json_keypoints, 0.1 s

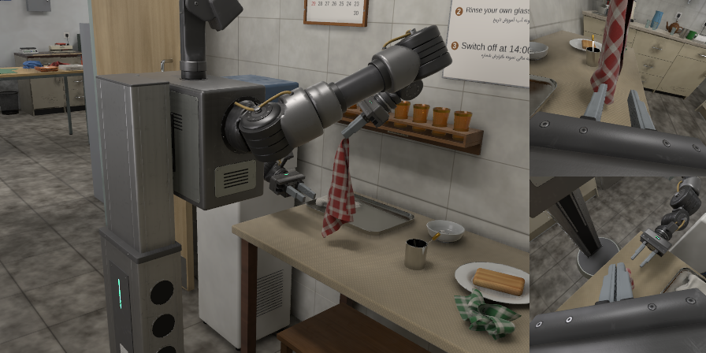R 473 -131 358, -52 49 -70, 59 80 12, 1. L 449 -7 136, -1 -98 -21, -100 1 0, 34. Base. Camera -636 -1086 689, 61 73 -31, 77 -64 2
{"right": {"points": [535.4, -190.5, 441.6, 466.6, -139.5, 356.9, 479.1, -122.8, 359.5]}, "left": {"points": [450.6, 110.6, 160.6, 422.2, -6.5, 135.5, 476.5, -7.0, 135.5]}, "base": [0.0, 0.0, 0.000]}

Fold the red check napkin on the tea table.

{"right": {"points": [535.2, -190.6, 441.6, 466.7, -139.2, 357.0, 478.6, -123.3, 359.5]}}
